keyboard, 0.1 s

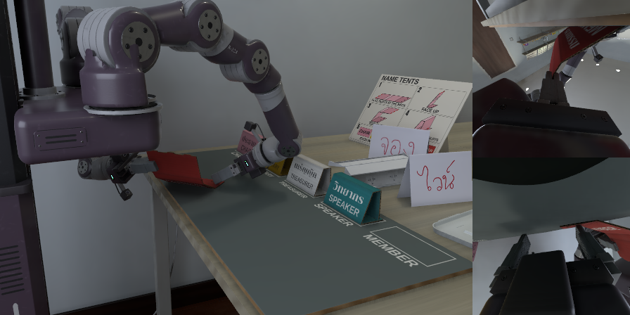R -27 369 1158, -74 52 43, -50 1 -87, 94. L -214 314 1054, 88 -18 -45, 37 -34 86, 2. Base. Camera 400, 0 27 96, 100 0 0

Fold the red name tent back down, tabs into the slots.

L> d2 r4 w4 k3 j1 x2
